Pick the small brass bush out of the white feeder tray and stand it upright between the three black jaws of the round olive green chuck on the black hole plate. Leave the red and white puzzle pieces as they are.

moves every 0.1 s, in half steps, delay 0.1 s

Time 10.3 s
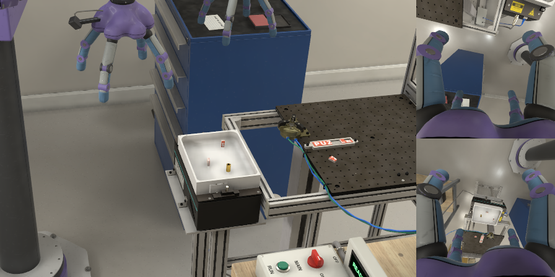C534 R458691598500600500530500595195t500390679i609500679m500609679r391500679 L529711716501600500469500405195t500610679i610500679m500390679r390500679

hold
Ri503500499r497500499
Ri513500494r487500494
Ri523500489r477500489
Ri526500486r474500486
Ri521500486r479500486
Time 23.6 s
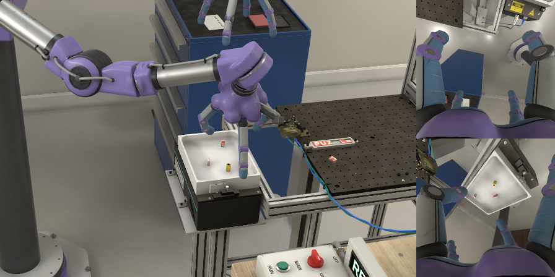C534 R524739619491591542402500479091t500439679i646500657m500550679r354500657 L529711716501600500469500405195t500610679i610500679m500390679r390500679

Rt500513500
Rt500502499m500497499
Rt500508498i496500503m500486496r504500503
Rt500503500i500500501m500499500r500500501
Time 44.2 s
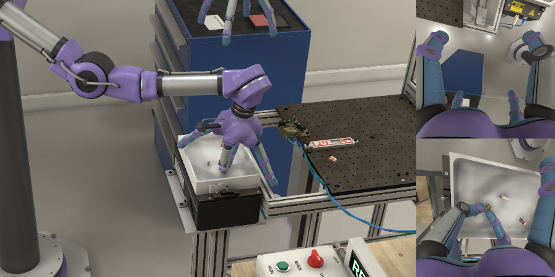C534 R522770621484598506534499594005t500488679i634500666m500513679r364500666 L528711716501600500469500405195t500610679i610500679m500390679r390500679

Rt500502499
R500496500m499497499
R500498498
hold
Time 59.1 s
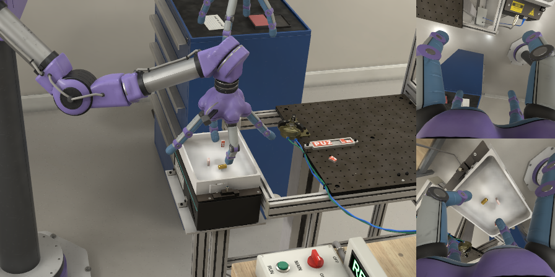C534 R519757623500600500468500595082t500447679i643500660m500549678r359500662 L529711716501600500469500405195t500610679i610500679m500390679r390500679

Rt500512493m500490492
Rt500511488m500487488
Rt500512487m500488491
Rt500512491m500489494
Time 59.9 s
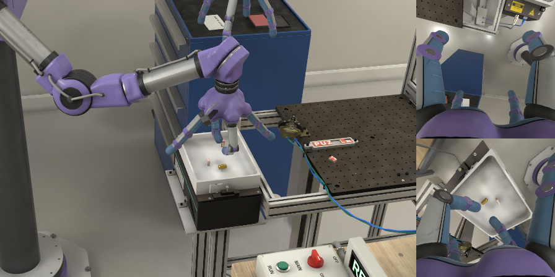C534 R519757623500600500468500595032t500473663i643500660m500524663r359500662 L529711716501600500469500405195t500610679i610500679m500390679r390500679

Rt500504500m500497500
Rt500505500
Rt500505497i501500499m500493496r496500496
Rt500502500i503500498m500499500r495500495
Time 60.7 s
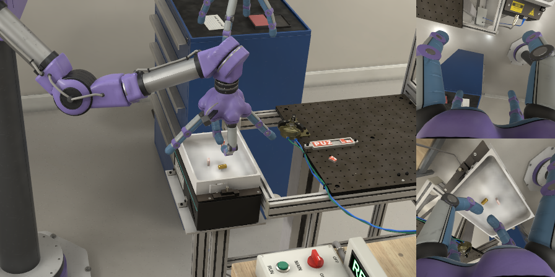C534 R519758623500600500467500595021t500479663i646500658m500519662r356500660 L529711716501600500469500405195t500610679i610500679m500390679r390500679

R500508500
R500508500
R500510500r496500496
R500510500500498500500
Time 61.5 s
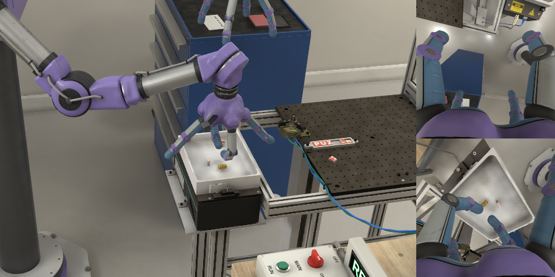C534 R519762623500600500466500594022t500479663i646500657m500520663r358500661 L528711716501600500469500405195t500610679i610500679m500390679r390500679

R500512500500498500500
R500510500r497500497
R500510500r497500497
R500510500500498500500
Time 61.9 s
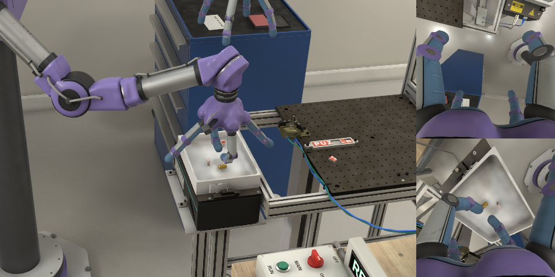C534 R519764623500600500465500594022t500479663i646500657m500520663r360500663 L529711716501600500469500405195t500610679i610500679m500390679r390500679

R500510500r497500497
R500510500r494500494
R500510500
R500510500r493500494
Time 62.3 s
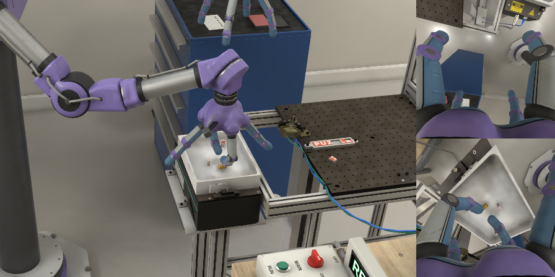C534 R519767623500600500465500593022t500479663i646500657m500520663r360500663 L529711716501600500469500405195t500610679i610500679m500390679r390500679

R500508500
R498506500500498500500r496500497
R498504500r497500497
hold
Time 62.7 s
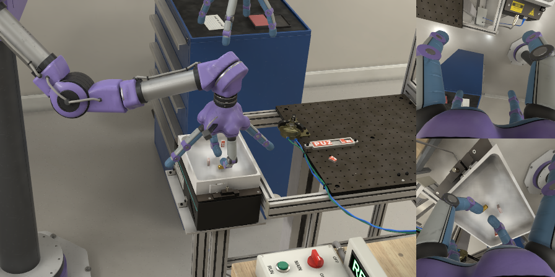C534 R519768623500600500464499593022t500479663i646500657m500520663r355500659 L529711716501600500469500405195t500610679i610500679m500390679r390500679

hold
R500502500
hold
hold
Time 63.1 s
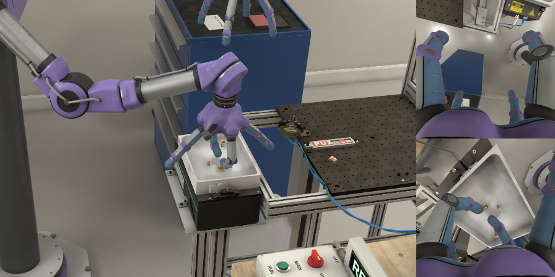C534 R519768623500600500464500593022t500479663i646500657m500520663r354500657 L529711716501600500469500405195t500610679i610500679m500390679r390500679

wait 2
R502502498
R502506498
R502510500
R500512500
R500512500
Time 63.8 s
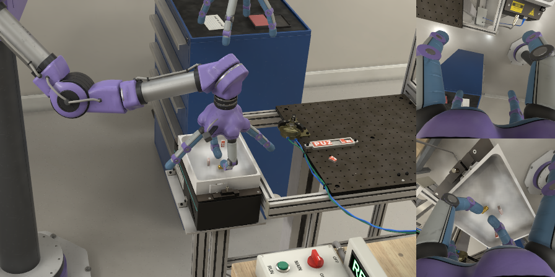C534 R519770623500600500464499593022t500479663i646500657m500520663r354500657 L529711716501600500469500405195t500610679i610500679m500390679r390500679

R500514500
R500514502
R500514502
R500512500
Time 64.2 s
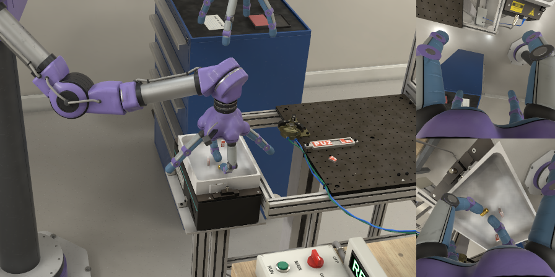C534 R519772623500600500464499593022t500479663i646500657m500520663r354500657 L529711716501600500469500405195t500610679i610500679m500390679r390500679

R500510500
R500508500
R500506500
R500506500
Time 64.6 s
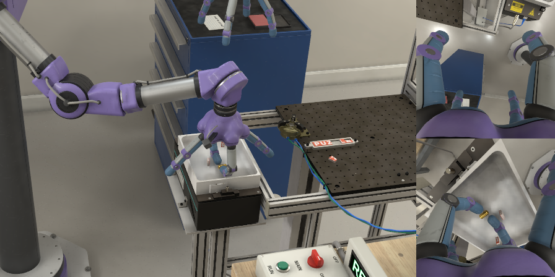C534 R519775623500600500464499593022t500479663i646500657m500520663r354500657 L529711716501600500469500405195t500610679i610500679m500390679r390500679

hold
hold
Rt500505500m500495500
hold
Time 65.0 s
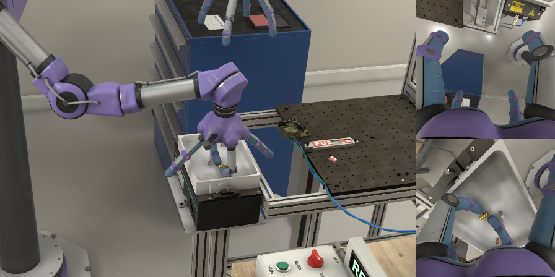C534 R519775623500600500464500593017t500482663i646500657m500518663r354500657 L529711716501600500469500405195t500610679i610500679m500390679r390500679

Rt500505500m500495500
Rt500505500m500495500
Rt500505500m500495500
Rt500502500m500498500
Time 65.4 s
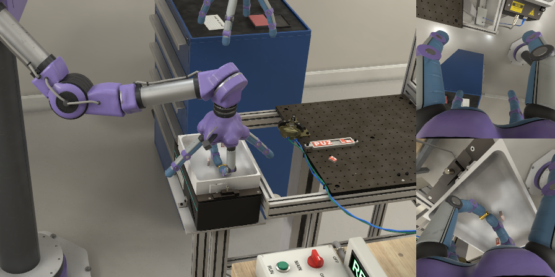C534 R519775623500600500464500593008t500487663i646500657m500514663r354500657 L528711716501600500469500405195t500610679i610500679m500390679r390500679

Rt500501498i498500502m500497497r502500502
Rt500502497i493500506m500495495r507500506
Ri493500506m500495496r507500506
Rt500504498i492500506r508500506
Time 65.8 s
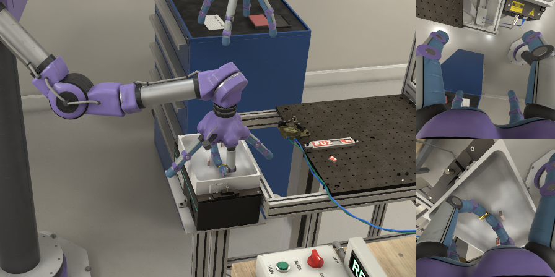C534 R519775623500600500464500593007t500487662i641500662m500513662r359500662 L529711716501600500469500405195t500610679i610500679m500390679r390500679

Ri492500506m500496498r508500506
Ri492500506r508500506
Ri492500505r508500505
Ri492500505r508500505
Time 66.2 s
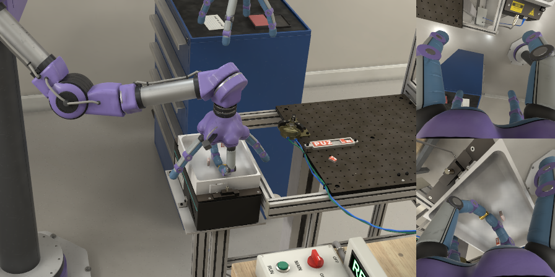C534 R519775623500600500464500593006t500487663i631500669m500513662r368500669 L529711716501600500469500405195t500610679i610500679m500390679r390500679

Ri493500504r507500504
Ri493500504r507500504
R500498500
R498496500
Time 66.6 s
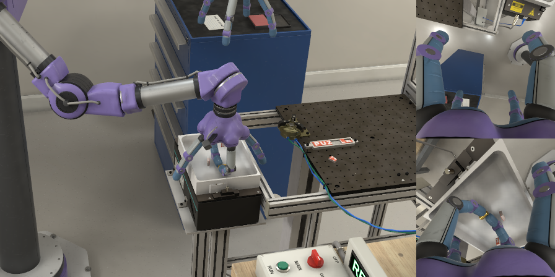C534 R519775623500600500464500593006t500487663i623500674m500513662r377500674 L529711716501600500469500405195t500610679i610500679m500390679r390500679

R500492500
R500492500
R500492500
hold
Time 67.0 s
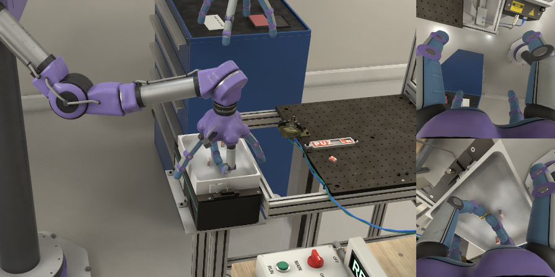C534 R519773623500600500464500593005t500488662i622500674m500513662r378500674 L529711716501600500469500405195t500610679i610500679m500390679r390500679

R500498500
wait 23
R500496500
R500490500
R500484498
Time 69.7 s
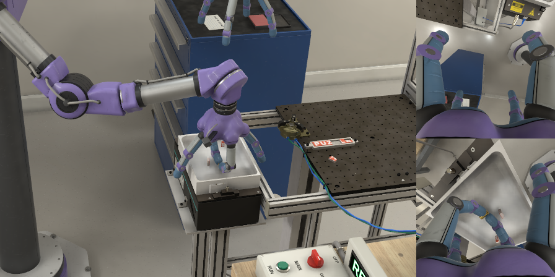C534 R519773623500600500464500593005t500488662i622500674m500513662r378500674 L529711716501600500469500405195t500610679i610500679m500390679r390500679

R500482500
R500478500
R500474500
R502470498
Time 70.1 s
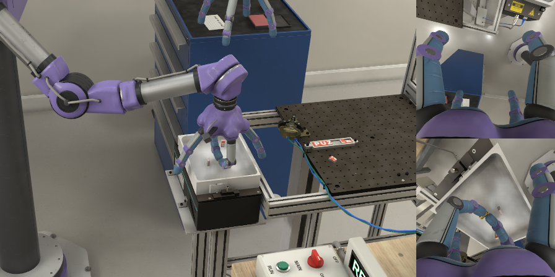C534 R519767623500600500464500593005t500488662i622500674m500513662r378500674 L529711716501600500469500405195t500610679i610500679m500390679r390500679

R502470498
R502470500
R500472500498500500500
R502478500494496497500
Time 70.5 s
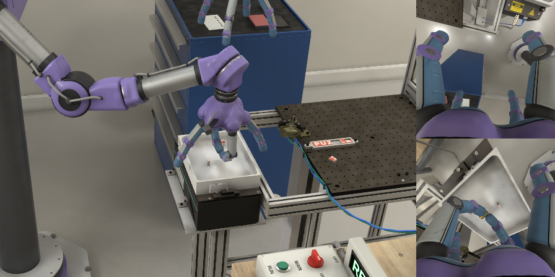C534 R519762623500600500464500593005t500488662i622500674m500513662r378500674 L529711716501600500469500405195t500610679i610500679m500390679r390500679

R506484503489490494500
R508488503483488493500
R510490503481488491500
R509492505481488491500
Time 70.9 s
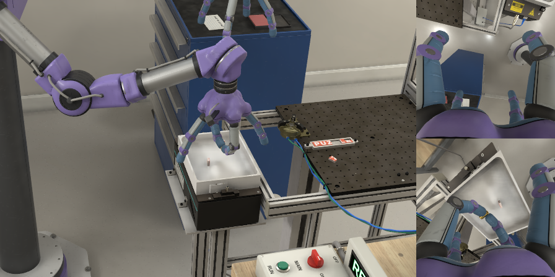C534 R521759623505600491458510590005t500488662i622500674m500513662r378500674 L529711716501600500469500405195t500610679i610500679m500390679r390500679

R509494505479488491500
R509496505479490493500
R509498505479490493500
R509498505479490491500
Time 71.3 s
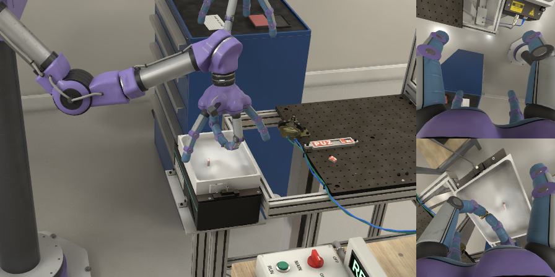C534 R523757623511597478452525584005t500488662i622500674m500513662r378500674 L529711716501600500469500405195t500610679i610500679m500390679r390500679

R509498507479490491500
R509496507479490493500
R509496509479490493500
R509494509479488493500
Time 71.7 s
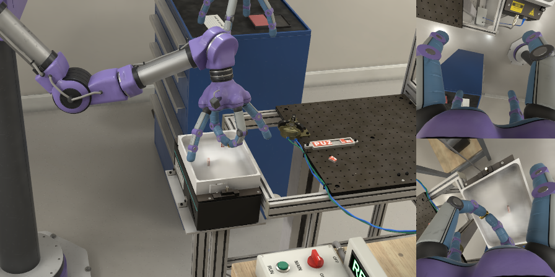C534 R525756624519592465447540575005t500488662i622500674m500513662r378500674 L529711716501600500469500405195t500610679i610500679m500390679r390500679

R509496509479488495500
R509496509479488495500
R509496509479486495500
R509496509480484495500
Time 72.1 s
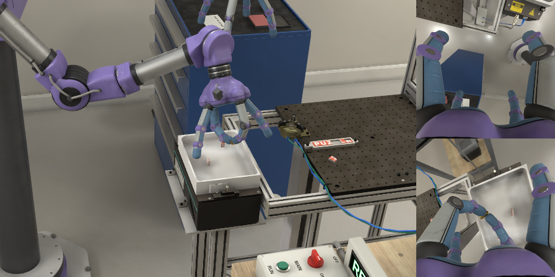C534 R527755626526585453443552563005t500488662i622500674m500513662r378500674 L529711716501600500469500405195t500610679i610500679m500390679r390500679

R509496509482484495500
R507498509482484495500
R507498509482484497500
R509498509482484497500
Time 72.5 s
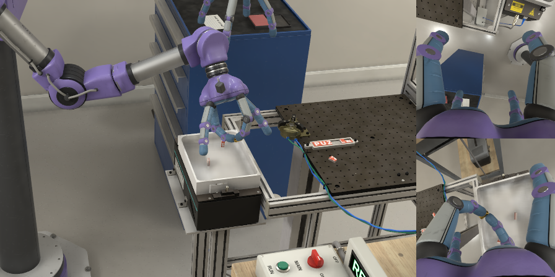C534 R529754628534577446438561549005t500488662i622500674m500513662r378500674 L528711716501600500469500405195t500610679i610500679m500390679r390500679

R509498509482484497500
R506498511484482500500
R507498509484482500500
R509502509484482500500
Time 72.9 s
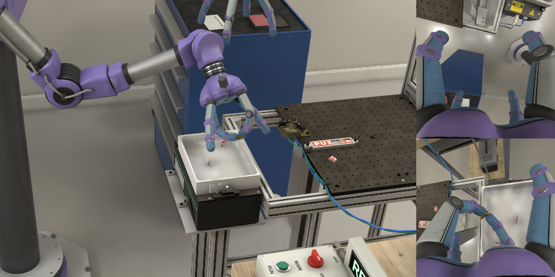C534 R531753629541570442433566533005t500488662i622500674m500513662r378500674 L529711716501600500469500405195t500610679i610500679m500390679r390500679

R509502509484482500500
R507500507486484500500
R505502505488486500500
R503500505492490501500
